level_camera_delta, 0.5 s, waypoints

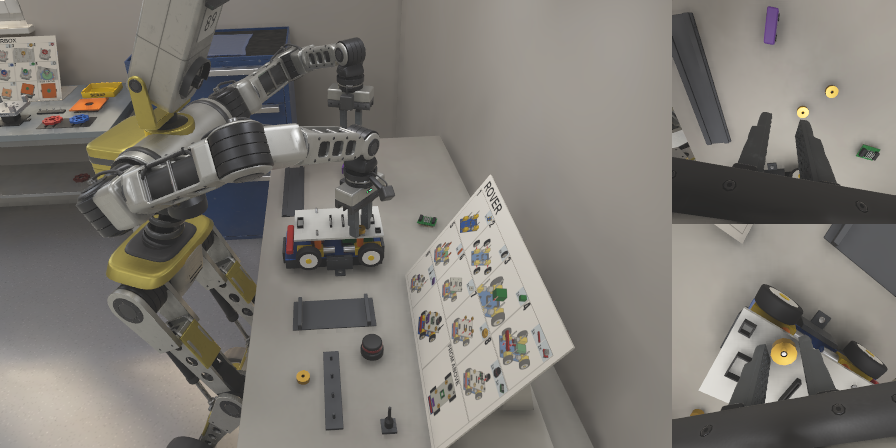R 34 647 867, 0 100 0, -66 0 -75, 31. L 24 572 1196, 0 100 -1, 96 0 -29, 26. Base. Camera 753, -2 59 81, 100 3 0

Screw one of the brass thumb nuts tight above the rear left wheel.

R500499500501371500500 L500500500500501501500 B500500500
